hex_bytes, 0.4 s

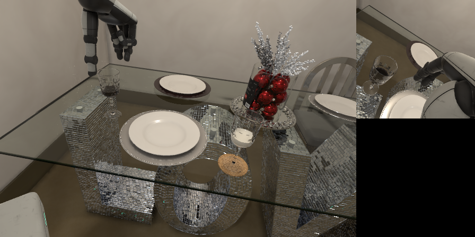R -185 195 577, 0 100 1, 32 -1 95, 131, tips 21 -9 177, 34 143 178, 9 142 178, -14 57 94, -30 55 85. Camera 1251, 5 55 83, 100 -9 0

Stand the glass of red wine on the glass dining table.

7A27948038008008000AF800800800800800800800800800800800800800800800
